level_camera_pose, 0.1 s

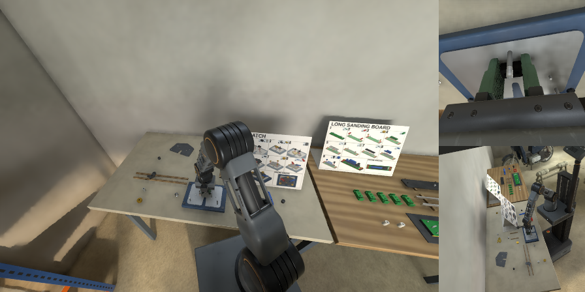R -69 718 424, 0 100 0, 99 0 -12, 27. Base. Camera 1615, 0 68 73, 100 0 0
R483680356500600500599500488027 B500500500

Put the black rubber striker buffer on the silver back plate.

R483680356501600500599499488042
